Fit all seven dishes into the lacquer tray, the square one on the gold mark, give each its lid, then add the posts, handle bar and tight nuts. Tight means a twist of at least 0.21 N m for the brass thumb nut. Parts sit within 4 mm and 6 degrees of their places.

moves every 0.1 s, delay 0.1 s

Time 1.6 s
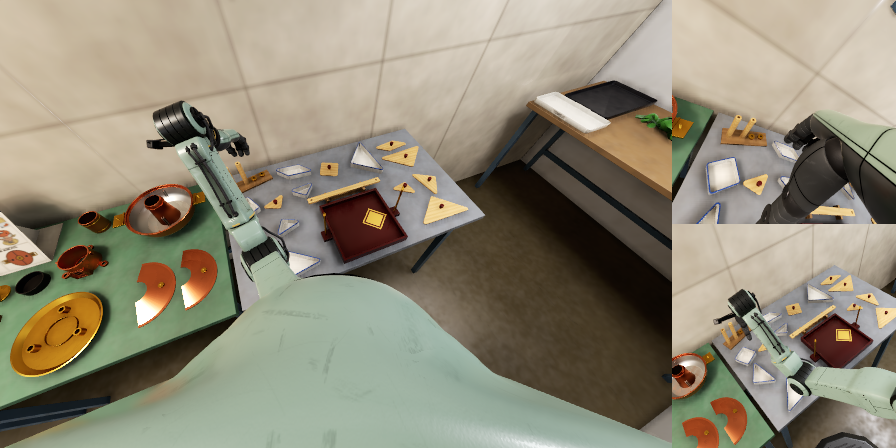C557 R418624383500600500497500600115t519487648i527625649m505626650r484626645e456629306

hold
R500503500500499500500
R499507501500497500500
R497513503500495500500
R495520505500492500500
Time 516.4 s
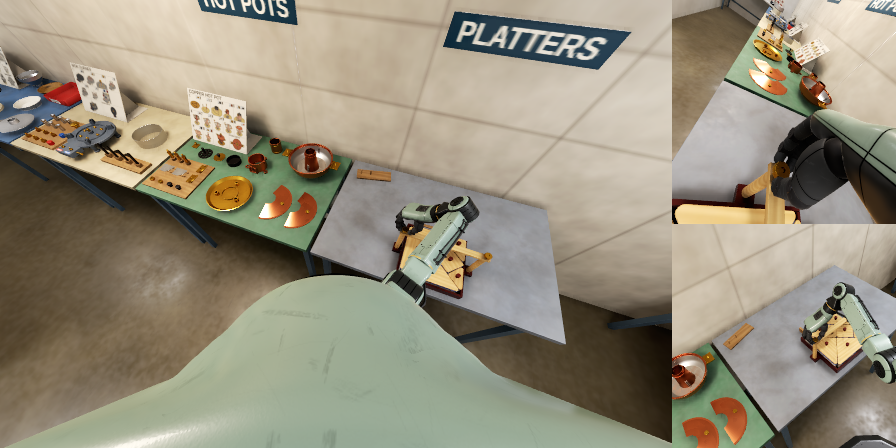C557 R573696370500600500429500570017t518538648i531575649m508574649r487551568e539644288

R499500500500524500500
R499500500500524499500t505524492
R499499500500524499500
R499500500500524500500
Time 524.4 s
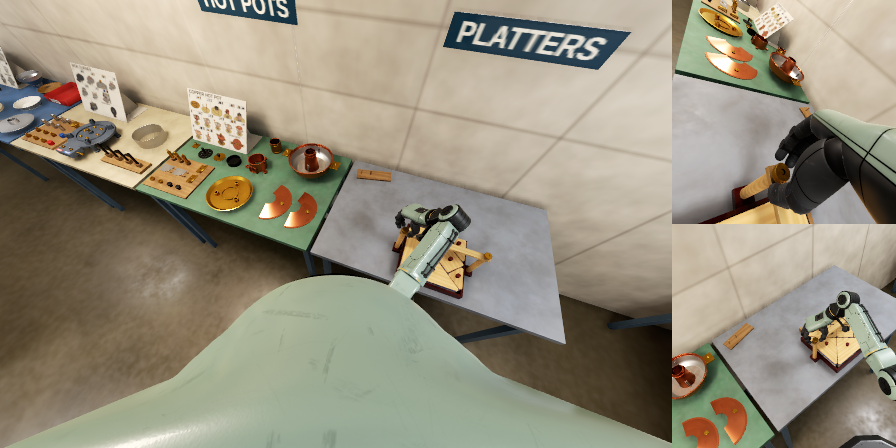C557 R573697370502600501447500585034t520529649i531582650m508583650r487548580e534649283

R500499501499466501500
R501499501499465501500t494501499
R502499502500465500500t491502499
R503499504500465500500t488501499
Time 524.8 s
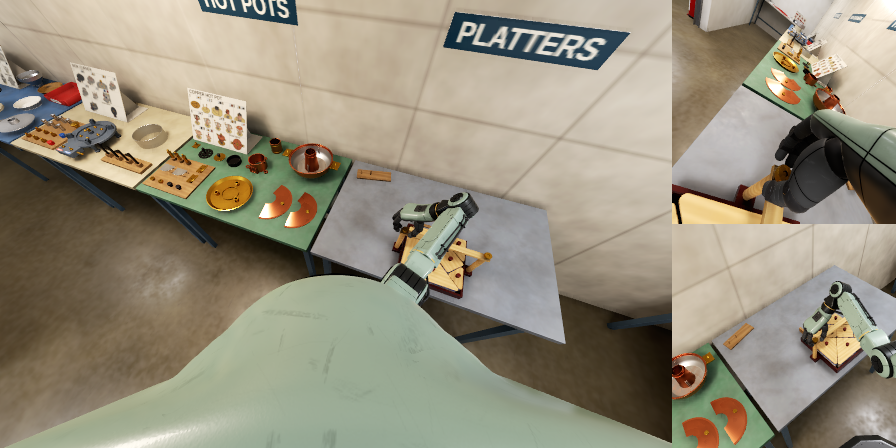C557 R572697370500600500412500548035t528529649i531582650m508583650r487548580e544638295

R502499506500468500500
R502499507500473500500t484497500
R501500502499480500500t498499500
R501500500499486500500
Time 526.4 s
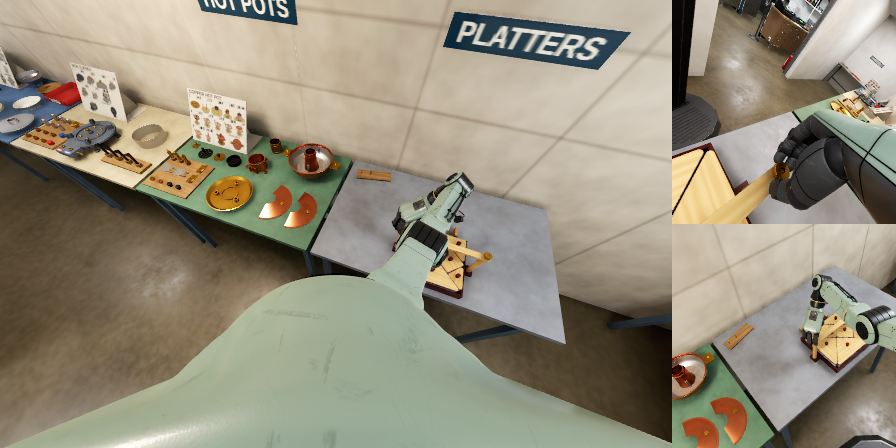C557 R572696371500600500401500489022t519535649i531576650m508576650r487548580e551618311

Rt501514496i499494498m499493497r500500498
Rt503527491i498488496m499487495r500500496
Rt504535486i497483494m499483492
Ri497483494m499484493r500500496
Ri497482494r500500497
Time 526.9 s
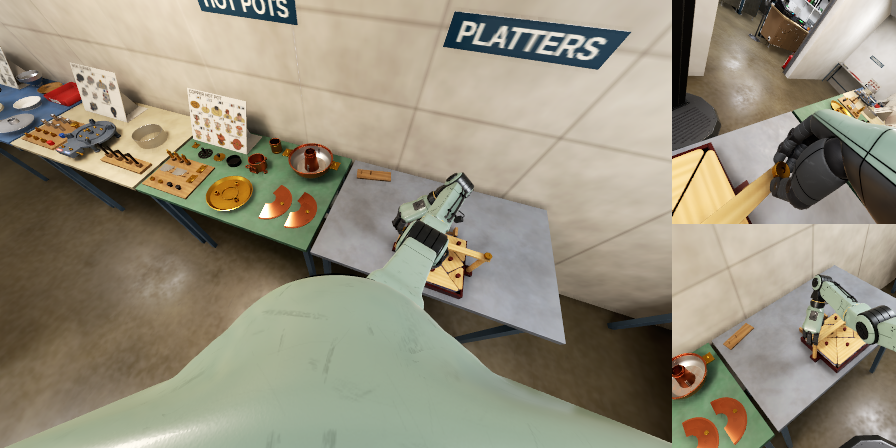C557 R572696371500600500401500489018t519538648i531575650m508574649r487548576e551618311

Rr500500497
Rr500501497
hold
Rr500501497
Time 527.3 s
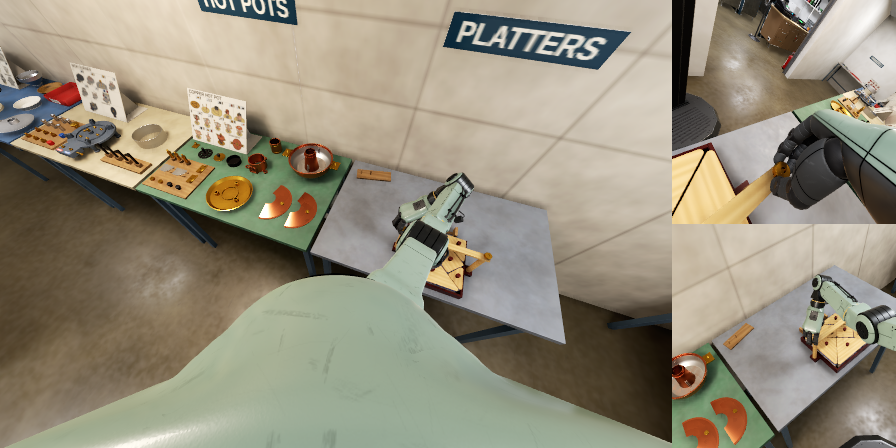C557 R572696371500600500401500489017t519538648i531575650m507573649r487548572e551618311

hold
Rr500501497
hold
R499500500500502500500
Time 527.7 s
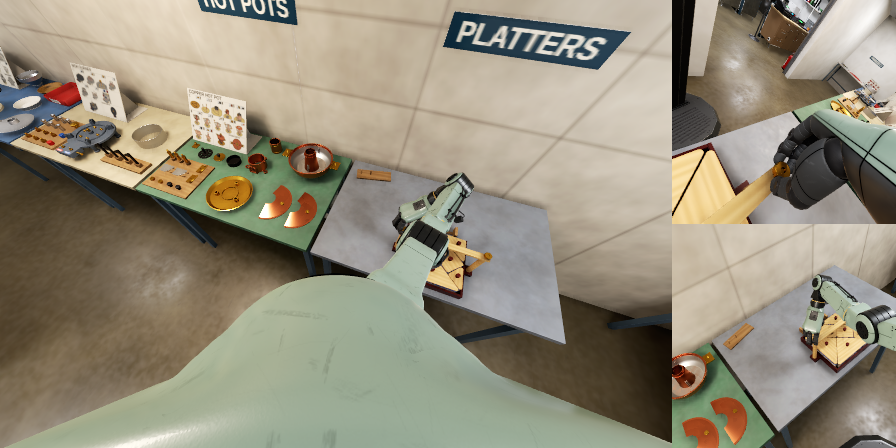C557 R572696371500600500401500489017t519538648i531575650m507573649r487550569e551618312

R500500500500507500500t503533487r500502499
R500500500500514500500
R500500500500520500500
R500500500500523500500
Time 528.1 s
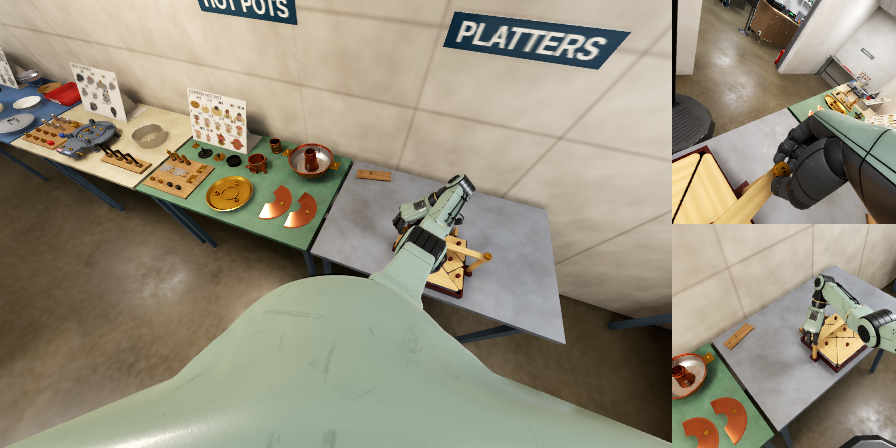C557 R572696371500600500400500500016t518539648i531574650m507573649r487552567e550622308

R500500500500524500500
R500500500501525500500
R500499500501524499500
R500499500500524499500
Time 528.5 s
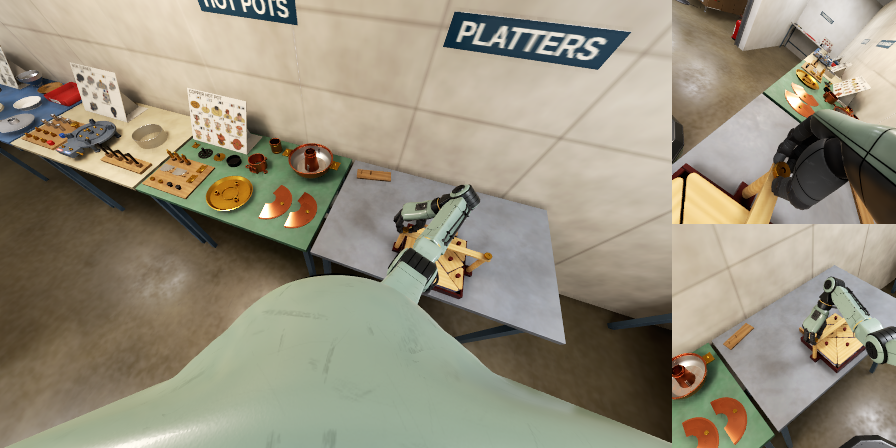C557 R573696371500600500407500536016t517539648i531574650m507574649r487552567e546633298

R500499500500524500500
R499499500501524500500
R499499500501524500500
R499499500500524500500
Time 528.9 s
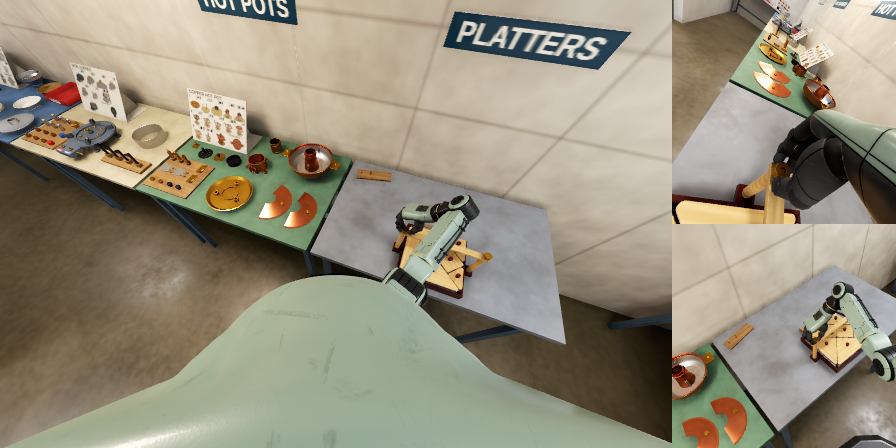C557 R573696370500600500426500567016t517538648i531574650m507573649r487552567e540643289

R499499500500524500500t506533486i497482493
R499499500500524499500
R499499500500524499500
R499500501501524499500
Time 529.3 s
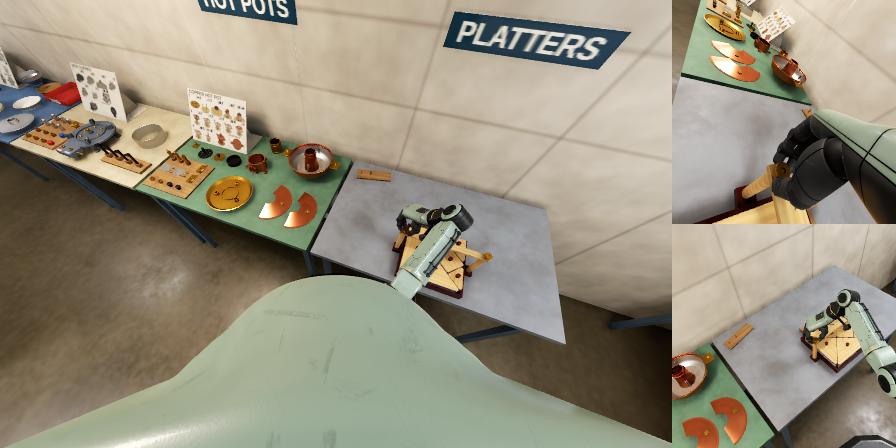C557 R573696369500600499455500589016t517539648i531574650m507573649r487552567e532650281

R499500501501524500500
R499500501500523500500
R499500501500523499500
R499500500500524499500
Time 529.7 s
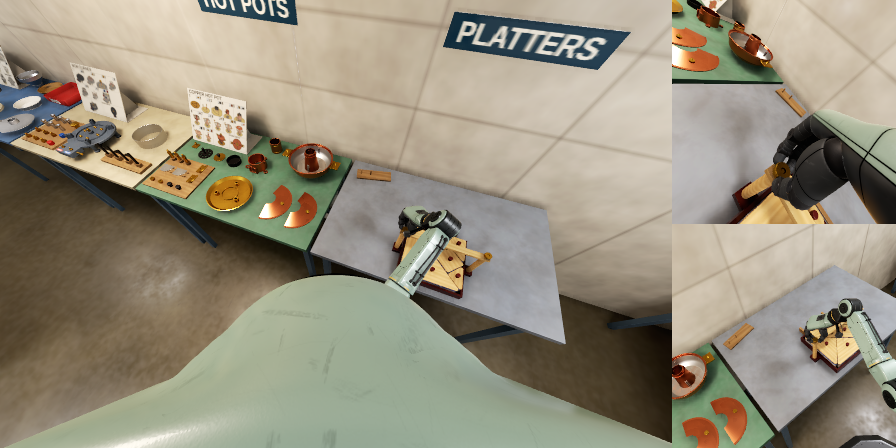C557 R573696369500600500490500600016t517538648i531573649m507573649r487552567e525654275

R500500500500524500500
R500500500500524500500t507533487
R500500500499524499500
R500500500499524499500
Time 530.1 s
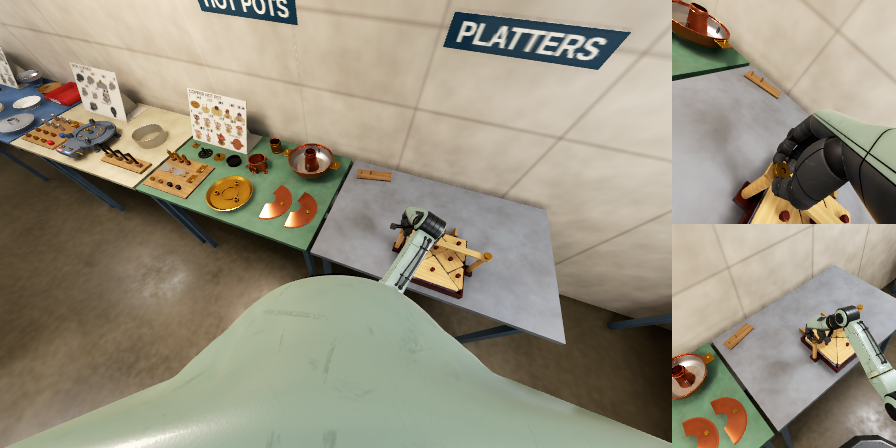C557 R573696368500600500527500596016t517538648i531573650m507573649r487552567e518657271

R499500500500524500500
R499500500500524500500
R499500500500524500500
R499500500500524500500
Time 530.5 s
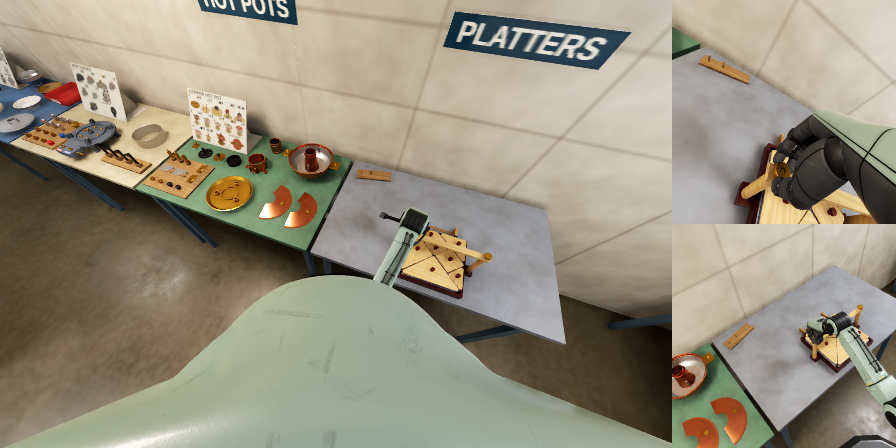C557 R573696368500600500560500580016t518538648i531574650m507573649r487552567e514658270

R499500500499524500500
R500500500499524500500
R500500500499524500500
R500499500499524500500
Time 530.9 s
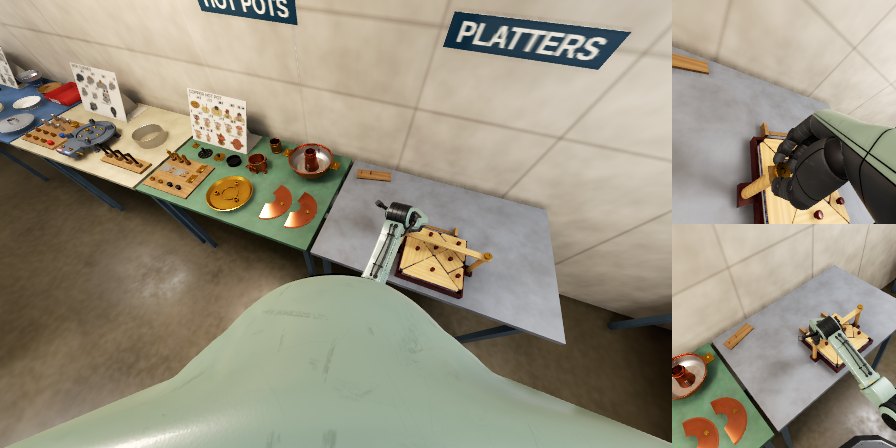C557 R572696368500600500585500553016t518538648i531574650m507573649r487552567e513657273

R499499501500524500500t508533487i496482493m501486494
R499499501500524500500
R500499501499524500500
R500499502499524500500
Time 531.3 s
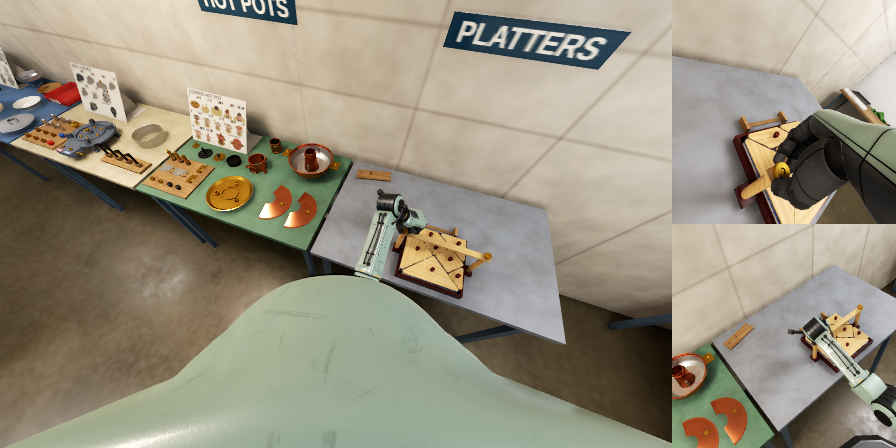C557 R572696367500600500597500524016t518538648i531574650m508573649r487552567e513655280

R500499502500524500500
R500500502500524500500
R500500502500524500500
R500499502500523501500
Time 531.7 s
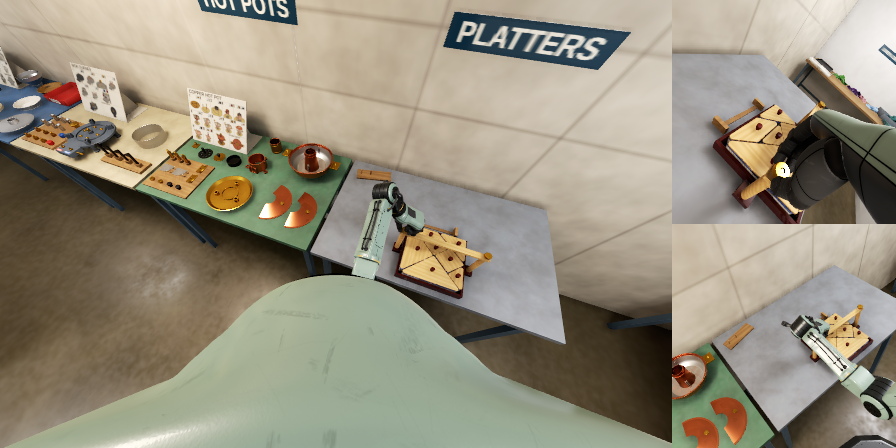C557 R571696368500600500599500487016t519538648i531574650m508573649r487552567e514650290

R500499502499523501500
R500499501499521501500
R500499501500517500500
R500499501500510500500
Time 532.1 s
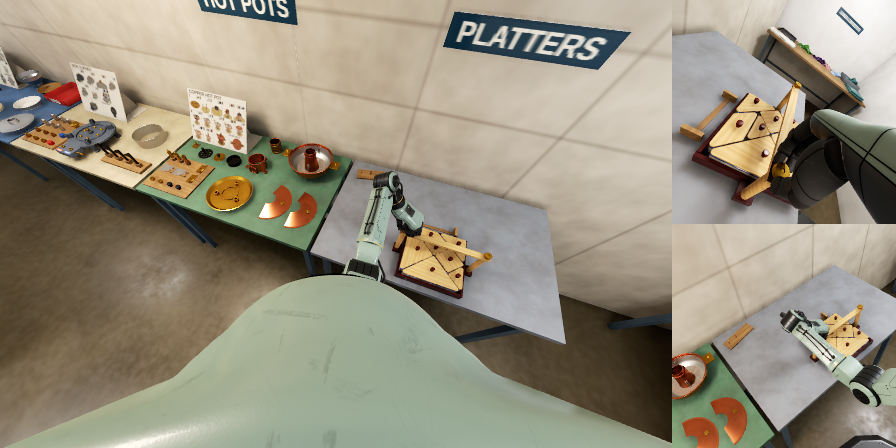C557 R571696368500600500586500450017t519538648i531574650m508573649r487552567e517644300

R500499501500504501500
hold
hold
Rt505527490i497485494m499489495
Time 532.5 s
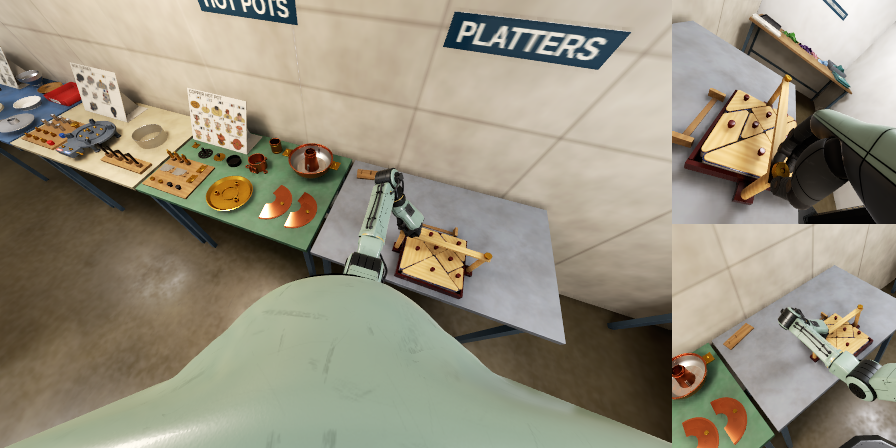C557 R570696368500600500581500441017t519538648i531574650m508573649r487552567e518642303

Rt504520494i498488496m500493497
Rt504515496i498490497m500495498
Rt504512497i498492498m501496499
Rt503510497i498493498m500497499
Rt503509498i499494498
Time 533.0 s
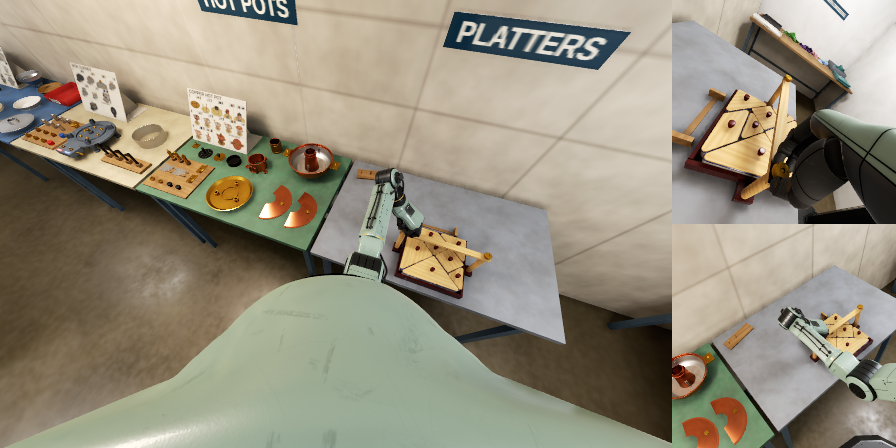C557 R571696368500600500581500442018t519537648i531575650m508574650r487552567e518642303

Rt502506499i499496499m500498500
Rt501502500i500498500m500499500
Rt500500499i499500500m501500500
Rt500500499i500501500m500501500
Rt500499500
Ri500501499m500501499
Rt500497500i500503499m500503499
Rt500494500i500507500m500508499r500498503
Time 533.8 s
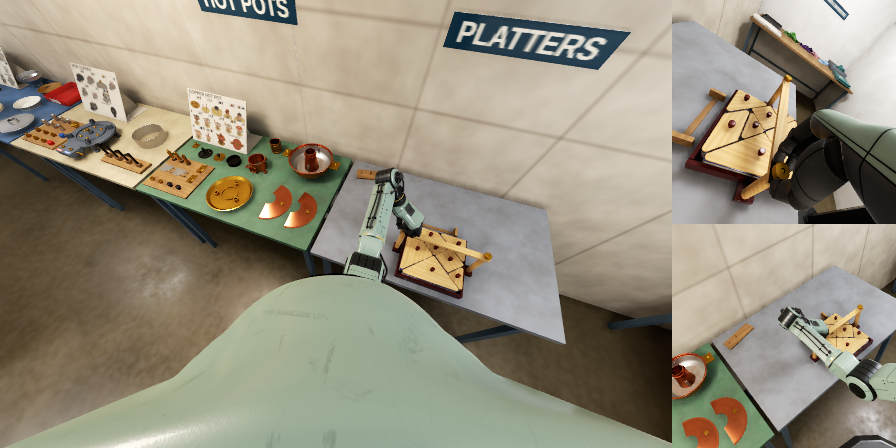C557 R571696368500600500581500442023t519535649i531577650m508577650r487552567e518642303

Rm500508499r500497507
Ri500503500m500504500r500497508
Rr500498507
Ri500499500m500499501r500500505
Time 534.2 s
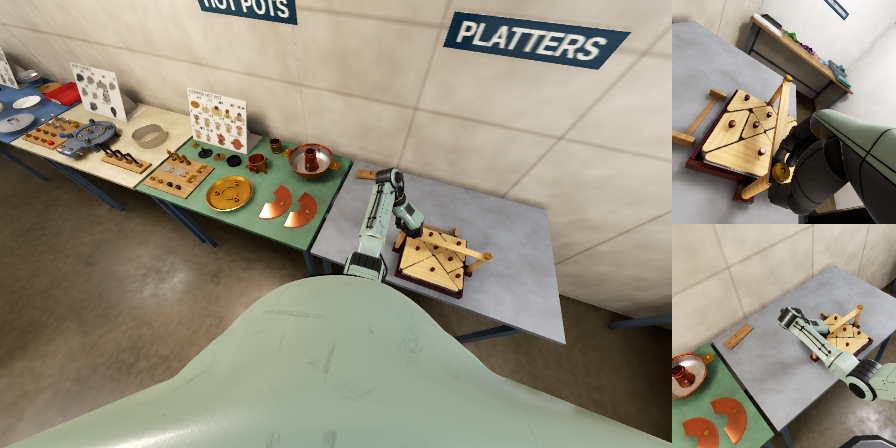C557 R571696368500600500581500442035t519530649i531583650m508584649r487549575e518642303

Rr500500504
Rm500499500
hold
R500500500500499500500
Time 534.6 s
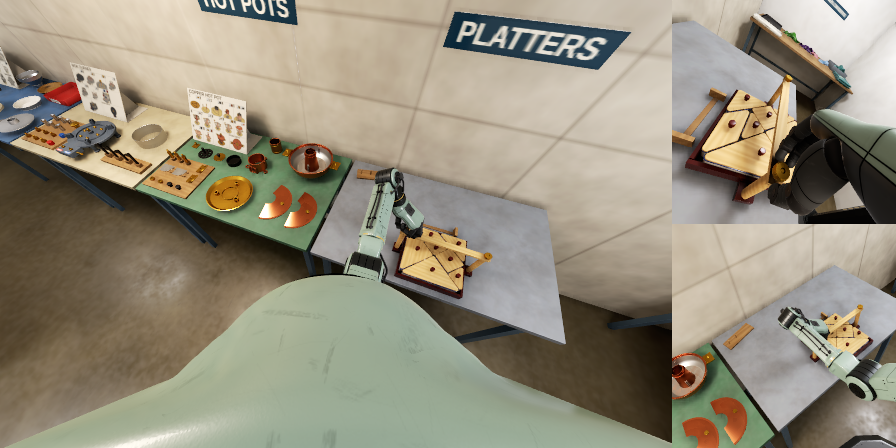C557 R571696368500600500581500442035t519529649i531583650m508583650r487548579e518642303

R500501500500496500500
R501501499500492500500
R501501500500486500500
R501501500500481500500
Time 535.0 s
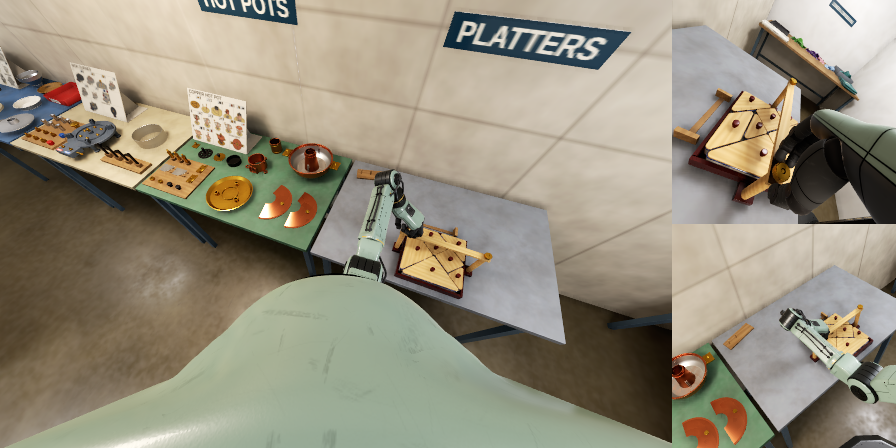C557 R571696368500600500586500449034t519529649i531582650m508583650r487548579e517643301

R500500500500474500500
R500500500501468500500
R500500499501466500500
R500500499500466500500
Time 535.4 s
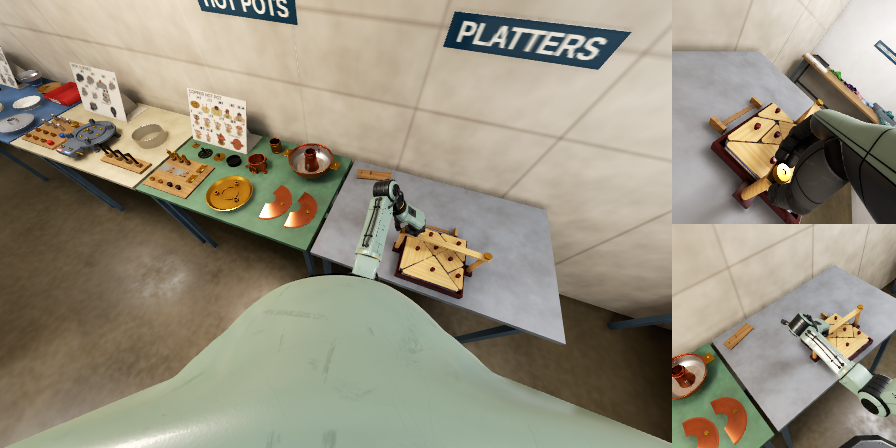C557 R572696368500600499599500489034t519529649i531582650m508583650r487548579e515650291

R500500499500466500500
R500500499501465500500
R501500499501466500500
R500500500501466500500
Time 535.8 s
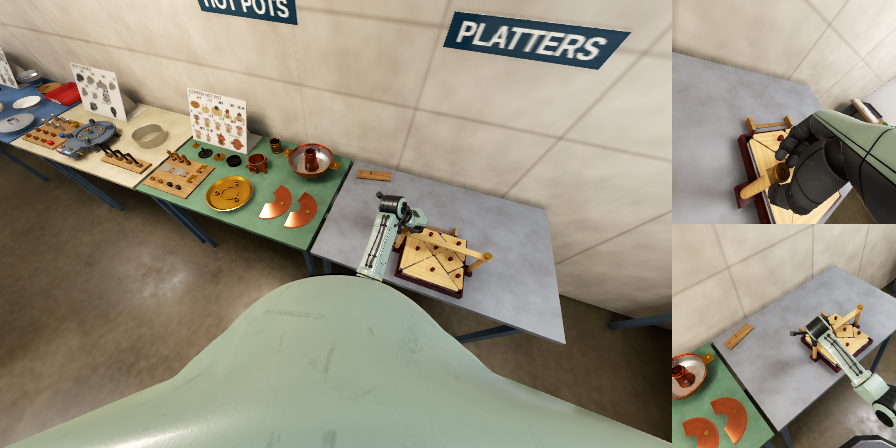C557 R572696368500600499594500534034t519529649i531582650m508583650r487548579e513656278

R500500500501467500500
R500500500501468501500
R501500500501469501500
R501500500501469500500
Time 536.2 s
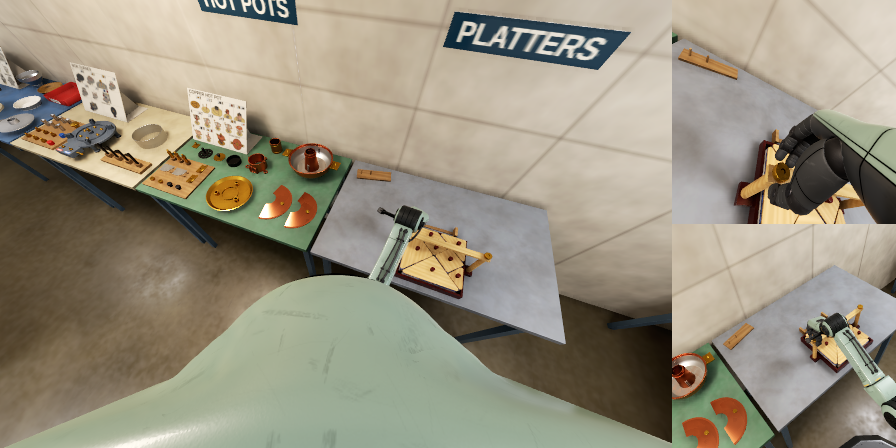C557 R573696368500600499561500579034t519529649i531582650m508583650r487548579e514657271

R500500500500468501500
R500500500500468501500
R501500501501467501500
R501500501500466501500
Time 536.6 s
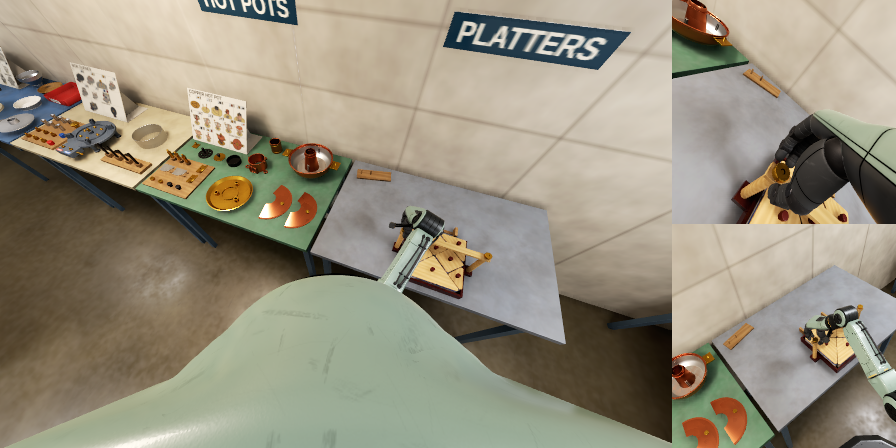C557 R573697369501600499517500599034t519529649i531582650m508583650r487548579e519656272

R501499500500466501500
R500500500500466501500
R500500500500466501500
R500499501500465501500
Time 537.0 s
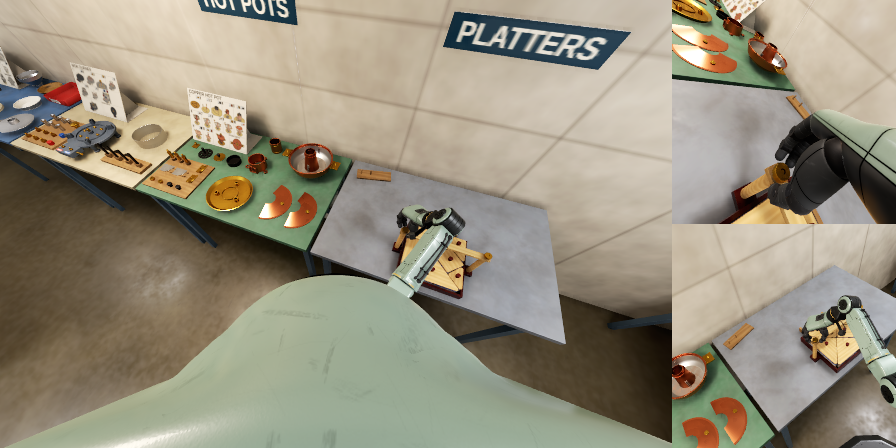C557 R573697370501600500465500594034t519529649i531582650m508583650r487548579e528652278

R500499501499465501500
R500499501499466501500t500501500
R500499501499466501500
R501500502500465500500t494502500
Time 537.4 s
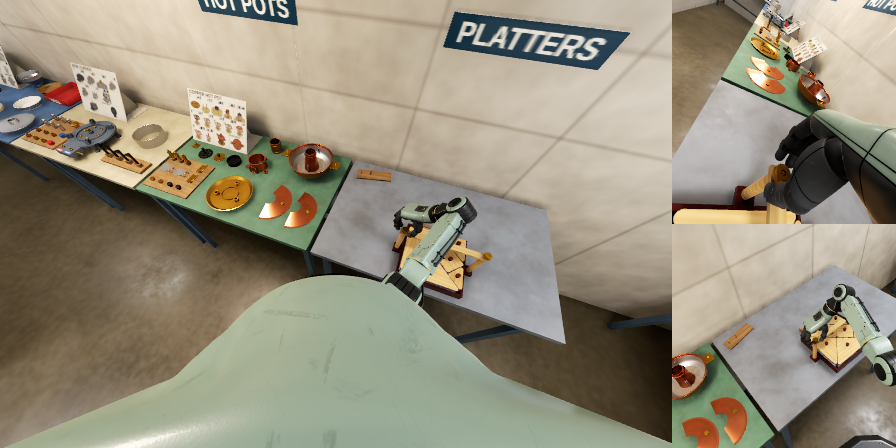C557 R573696371501600500423500564035t526528649i531582650m508583650r487548579e539644289

R502500503500465500500t490502499
R503500504500465500500
R503499505500468500500t486500500
R502499507500473500500t480498500
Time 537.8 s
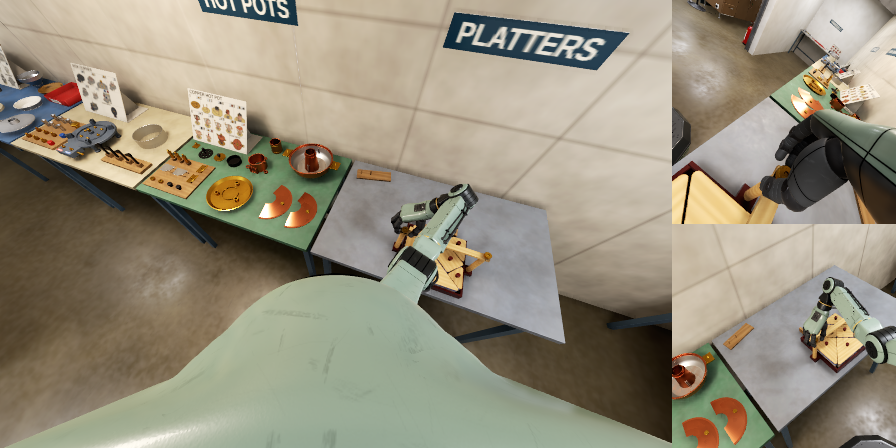C557 R572697370500600500403500524032t533532648i531582650m508583650r487548579e547631302

R500500502499479500500t498499500
R500500499499486500500
R501500498500492500500
Rt502498501
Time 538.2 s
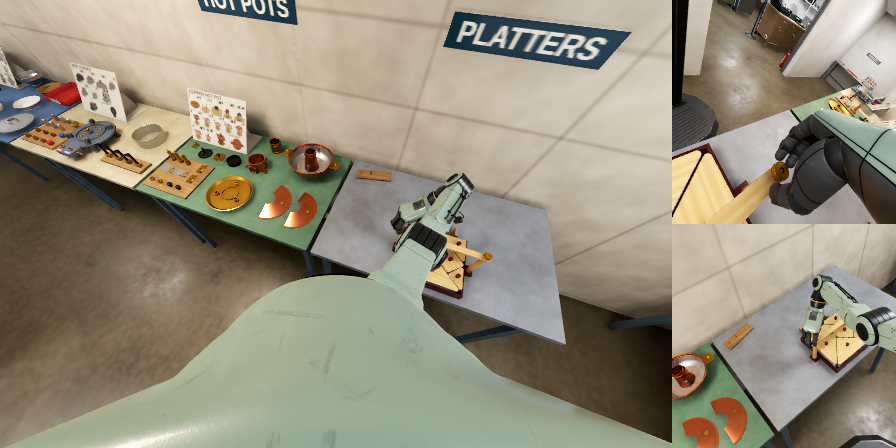C557 R572696371500600500400500491033t517530648i531582650m508583650r487548579e551619311

hold
R500500501499500500500
Rt501499500
hold
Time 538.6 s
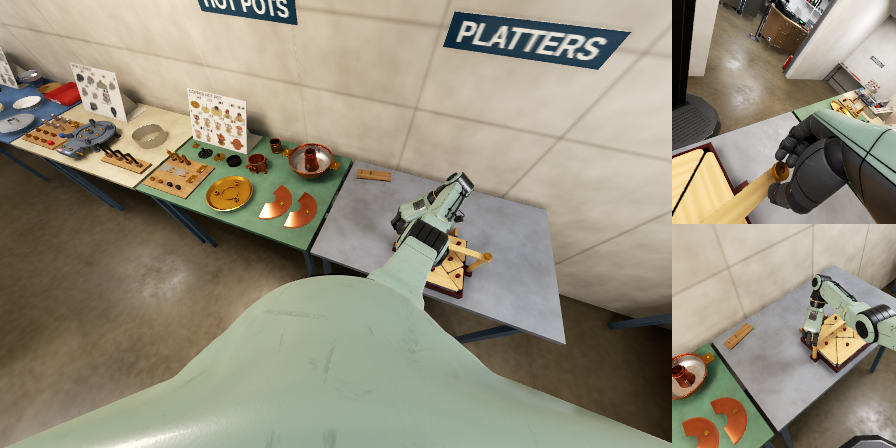C557 R572696371500600500401500489034t519530649i531582650m508583650r487548579e551617312

Rt501499500
Rt500504500i500497500m500497500
Rt500505500i500495500m500495500
Rt500505500i500495500m500495500
Rt500505500i500495500m500495500
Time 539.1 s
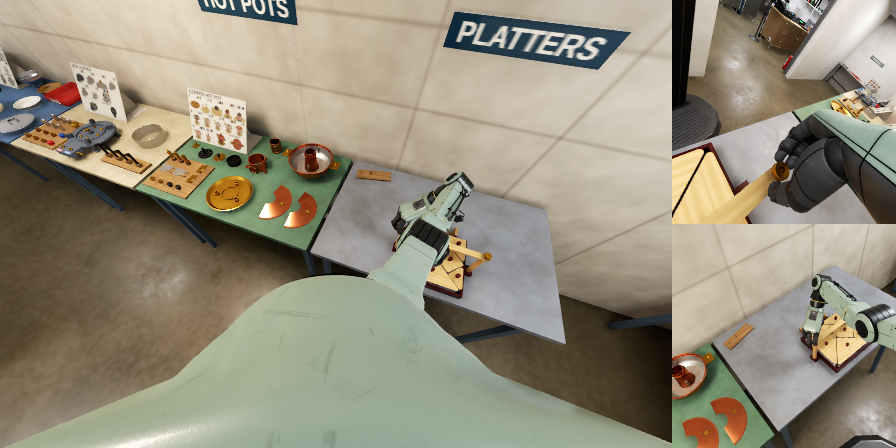C557 R572696371500600500401500489027t519532649i531579650m508579650r487548579e551617312

Rt500505500i500495500m500495500
Rt500505500i500499500m500495500
Rt500501500i500498500m500499500
Rt501514496i499492498m500495498r500500499
Rt503526490i498486495m499489494r500500496
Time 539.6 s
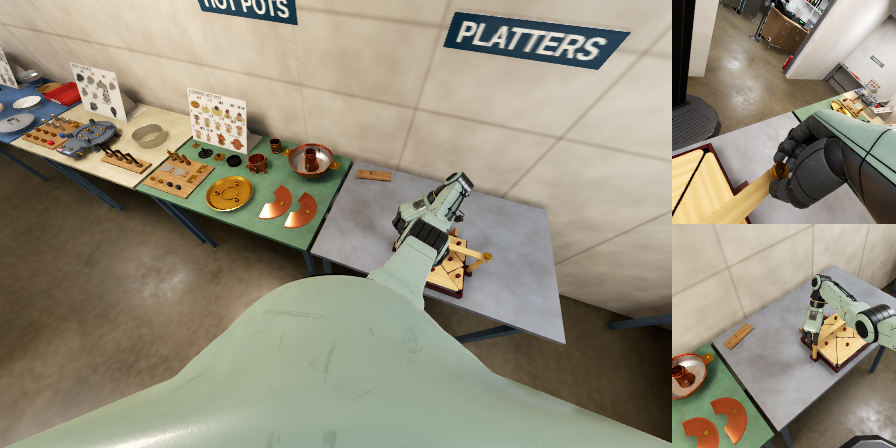C557 R572696371500600500401500489021t519536649i531576651m508575650r487548579e552617312

Rt504535485i497482493m499484492
Rt504533486i497482493r500500496
Rt504533487i497481494r500500497
Rr500500497
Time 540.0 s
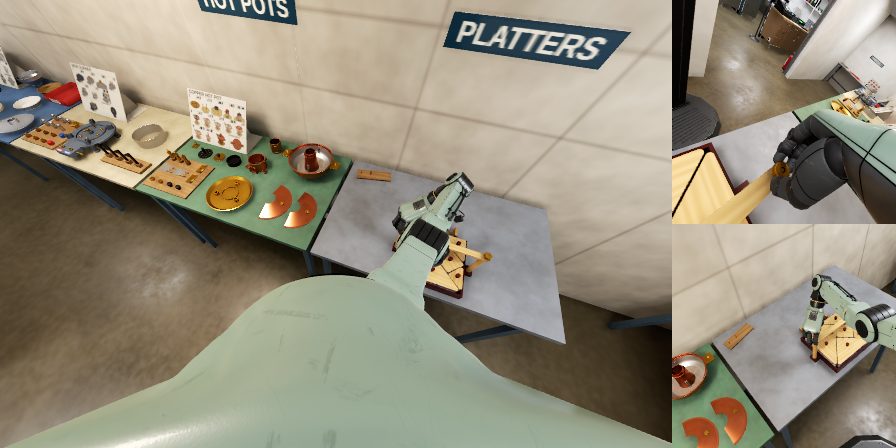C557 R572696371500600500401500489017t520539648i532575650m507574649r487548575e551617312

Rr500501497
hold
Ri496482493r500501497
hold
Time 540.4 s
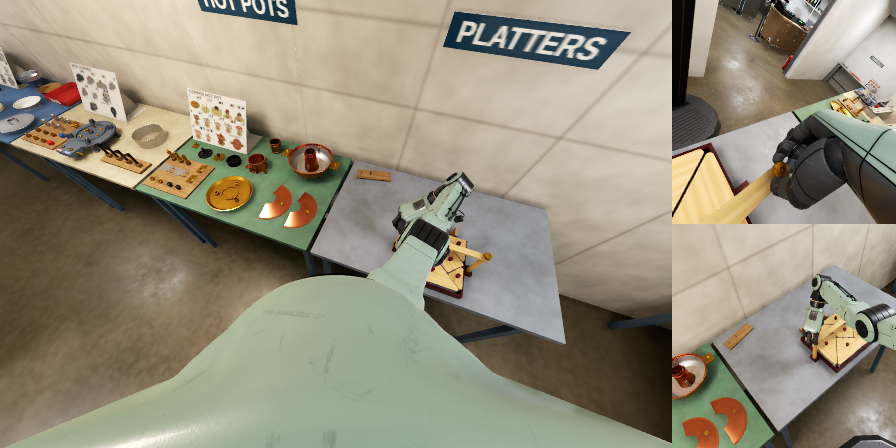C557 R572696371500600500401500489016t519538648i532574650m507573649r487549571e552617312

Rr500501497
hold
R500500500500503500500
R500500500500508500500m500486494r500501499
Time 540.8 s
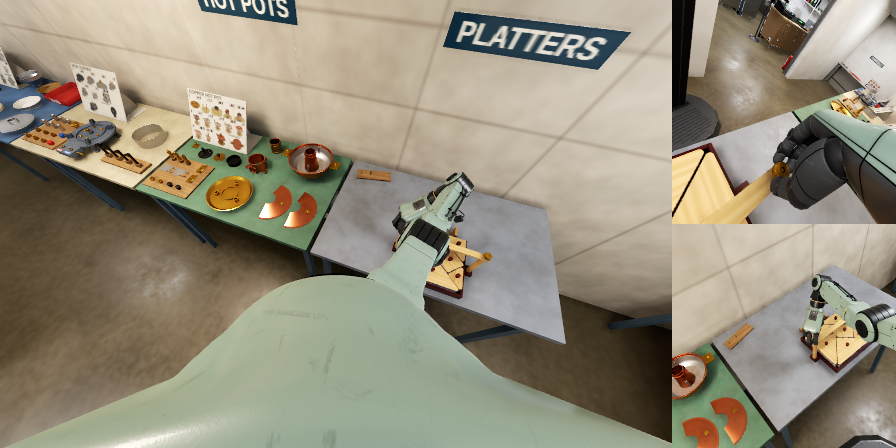C557 R572696371500600500401500490016t519538648i532574650m507573649r487550568e552617312

R500500500501514500500
R500500499501519500500
R500500499500523500500
R500500500500525500500
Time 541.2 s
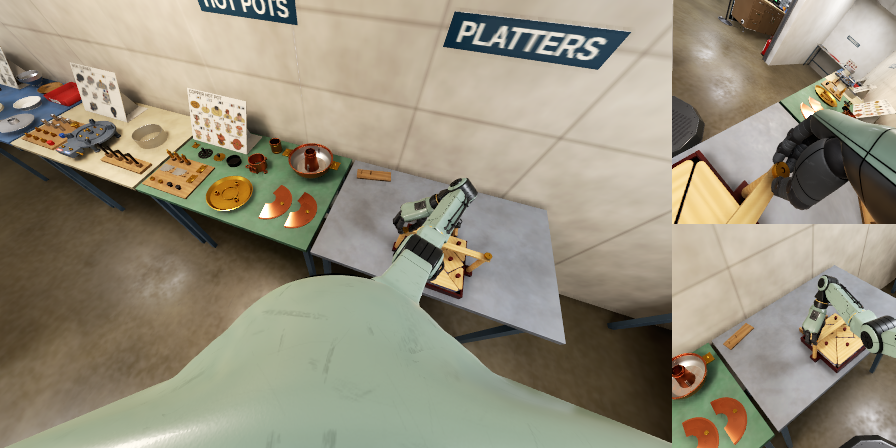C557 R573696371500600500401500513016t517539648i532574650m508574649r487551567e550625306

R499500500500525500500
R499500499501524500500
R499500499501524500500t507533486m499485493
R499500500500525500500
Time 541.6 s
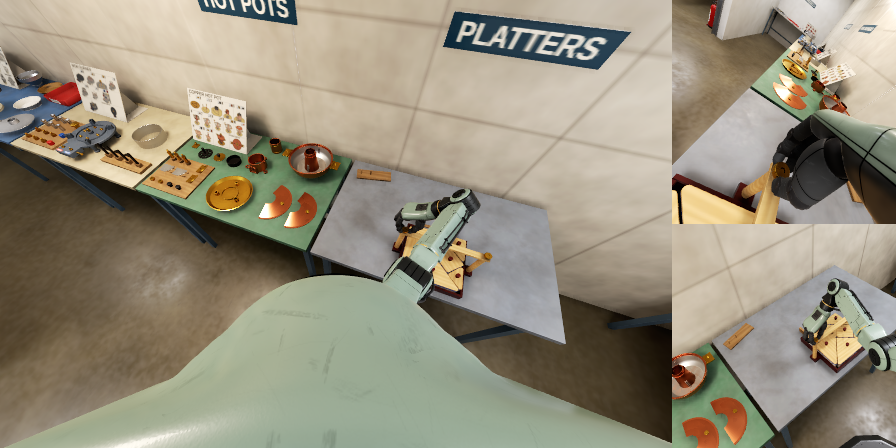C557 R573696371500600500413500549016t517539648i532574650m508574649r487551567e545636296

R499500500500525500500
R499500500500524499500
R498500500500524499500
R498500500501524500500t508533486i496482493
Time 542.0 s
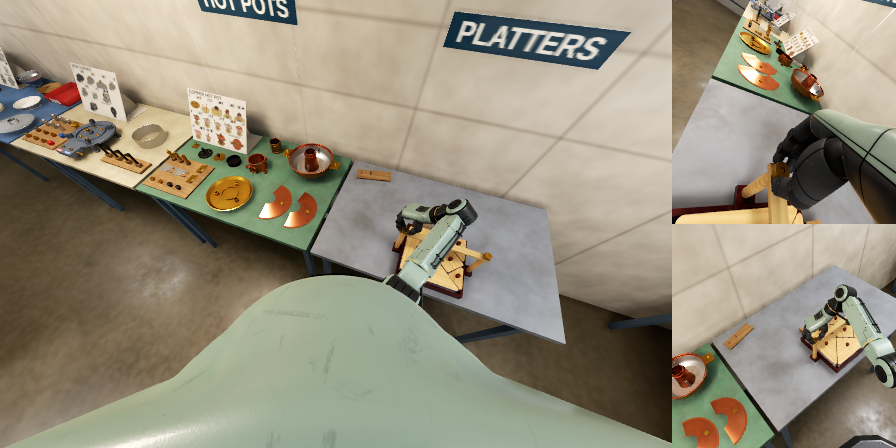C557 R573696370500600500433500575016t518539648i532574650m507574649r487551567e538645287

R498501500501524500500
R499501500500524499500
R498500500500524499500
R498501501500525500500
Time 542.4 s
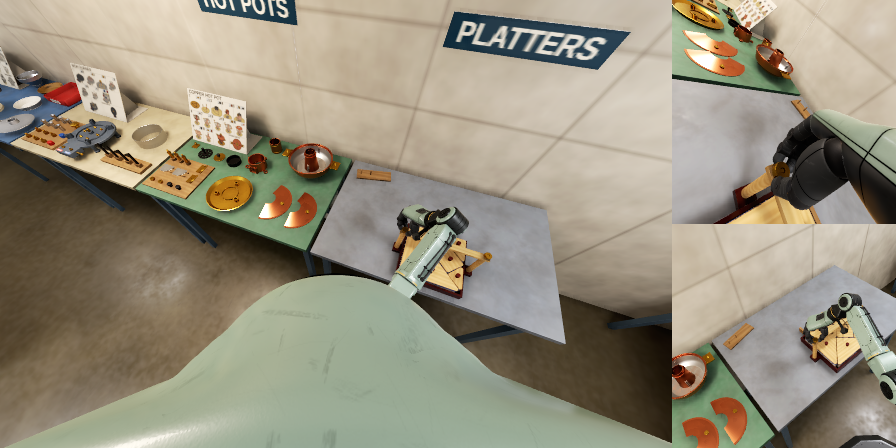C557 R574696370500600500469500595016t518539648i532574650m507573649r487551567e530651279

R499501501500525500500
R498500500500524499500
R498500500500524499500
R499501501499524499500
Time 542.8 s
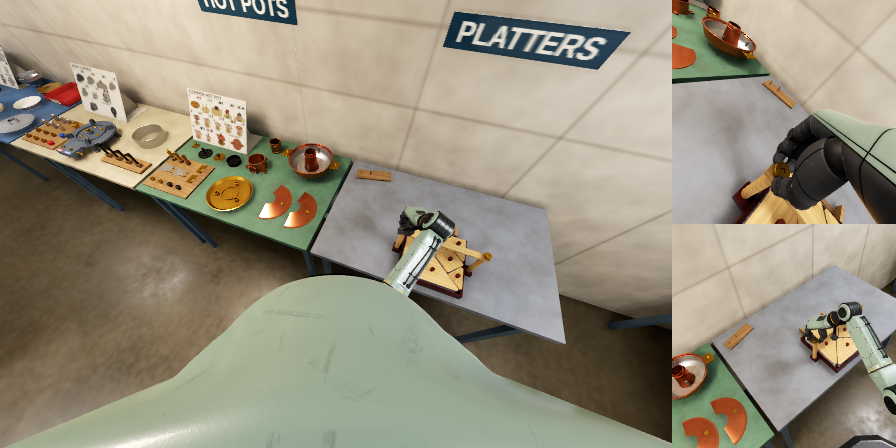C557 R573696369500600500507500600016t518539648i532574650m507573649r487551567e522655273

R499500500499522499500
R499500500500517499500t509533487
R499500501500510500500
hold
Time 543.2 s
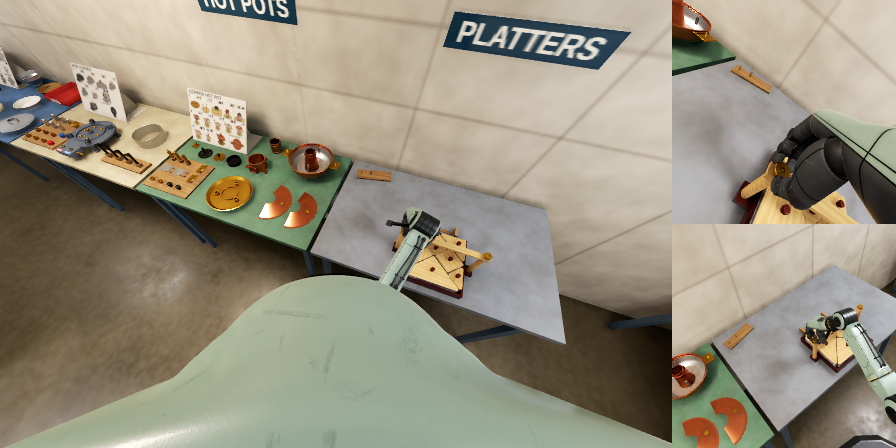C557 R573697368500600500534500594016t519539648i532574650m507573649r487551567e517657270

hold
R499500501499505499500
R499500501499511499500
R499500501500516500500
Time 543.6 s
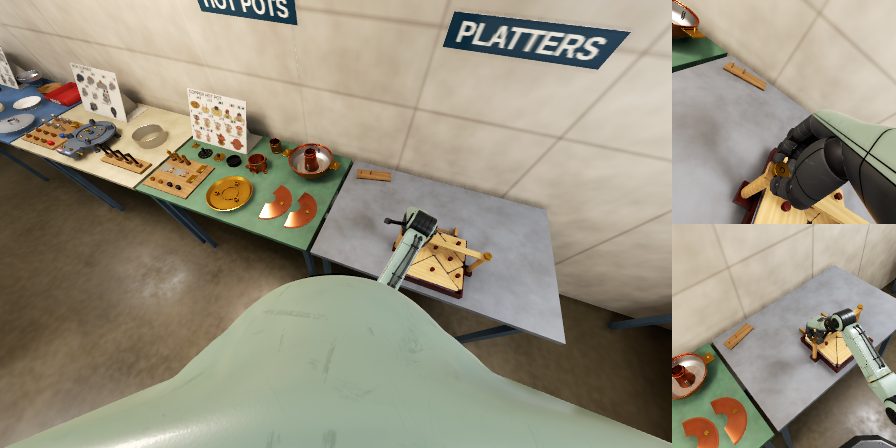C557 R573696368500600500542500591016t520538648i532574650m507573649r487551567e516657270

R498500501500520500500
R499500501499522499500
R499500501499522499500i496480492m500486494
R499500501500523500500
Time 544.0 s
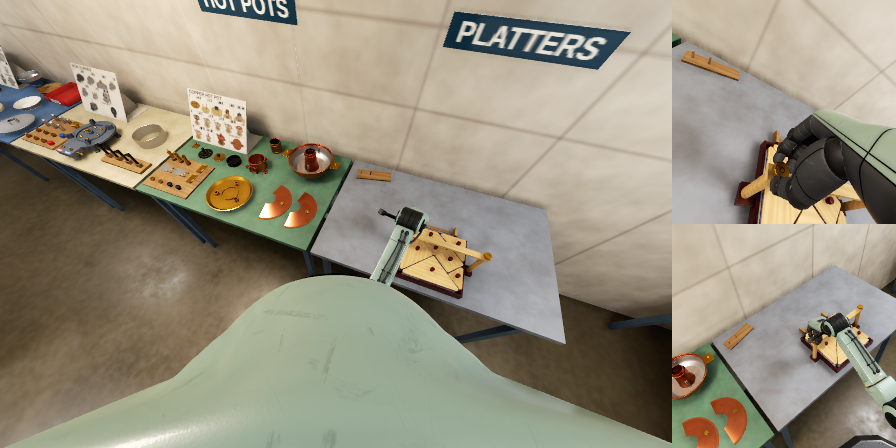C557 R573696368500600500567500574016t520538648i532574650m507573649r487551567e514658270

R499500501500523500500
R499500501499523499500
R499500502499523499500
R499500502499522500500
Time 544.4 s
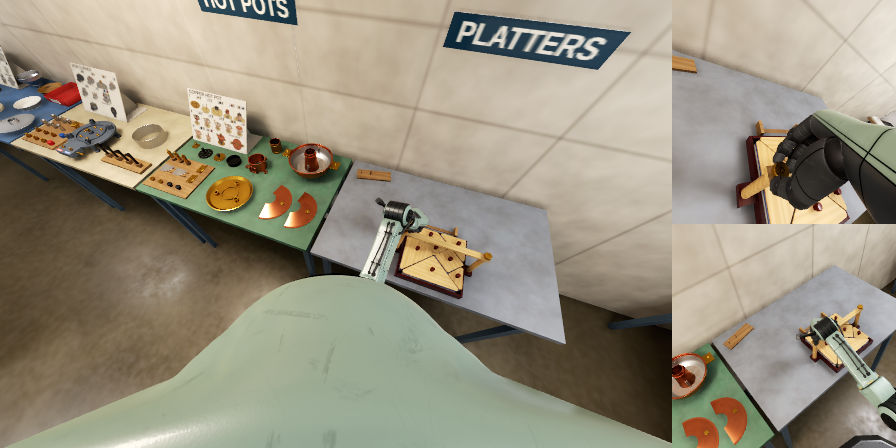C557 R572697368500600501589500546016t520538648i532574650m508573649r487551567e512657274

R499500502499522500500
R499500502499518500500
R499499501499513500500
R500499501499507500500
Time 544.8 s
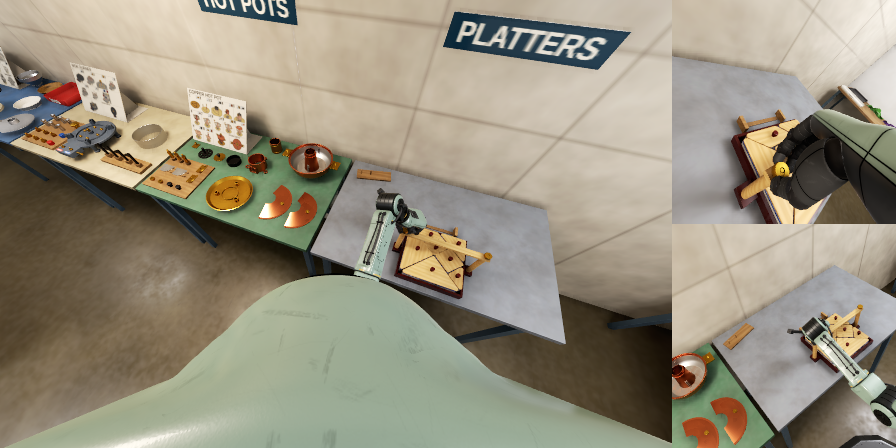C557 R572697367500600501598500518016t520538648i532574650m508573649r487551567e513655280

hold
hold
R499499501499504500500
R499499501500509500500
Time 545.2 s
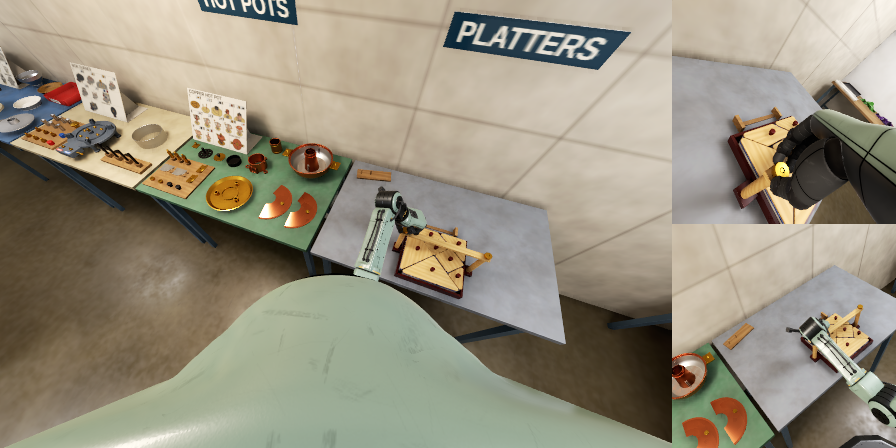C557 R572696368500600500599500514016t520538648i532574650m508573649r487551567e513654281

R500500502500514500500t503532487i496483495m499486494
R500500502499518500500
R500500501499520500500
R500500501500521500500
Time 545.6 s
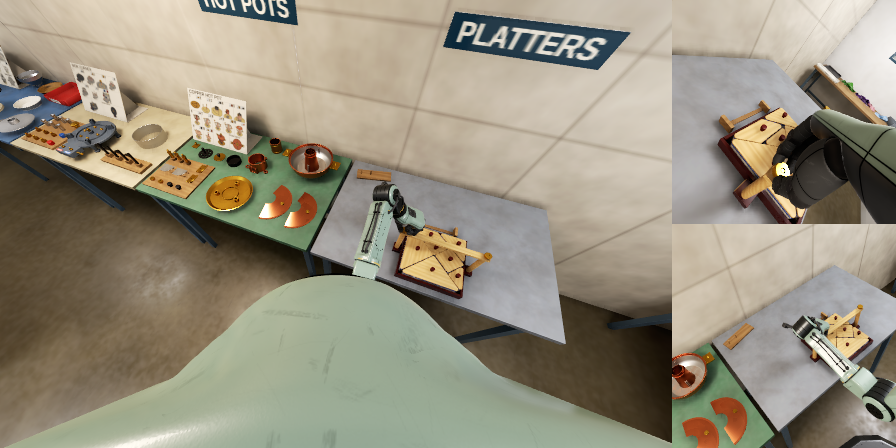C557 R571696368500600500600500495012t518541648i531572650m507572649r487551567e514652287

R500500501500521500500t506532487i497483494m500484493
R500500501499520500500t507531487i497484493
R501500501499520501500t508531487i496483493
R501501502500519501500m499486493
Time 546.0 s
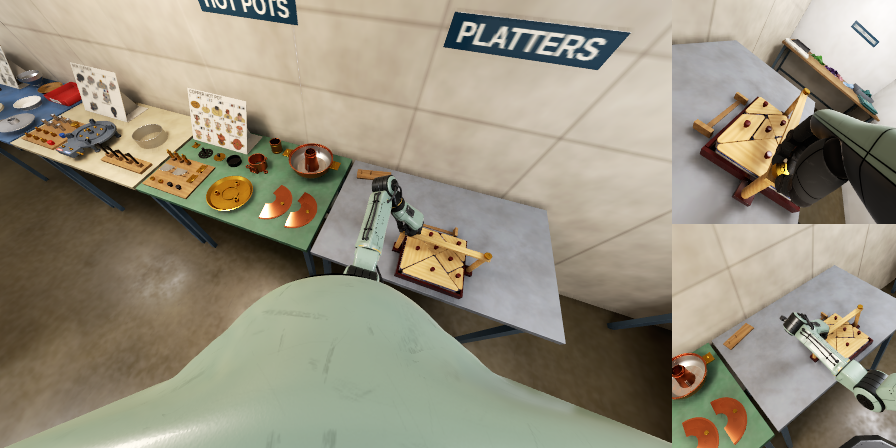C557 R571696368500600500592500461006t514544647i532570650m508569648r487551567e516647296

R501500501500516500500
R501500500499512500500
hold
R500500500500502501500
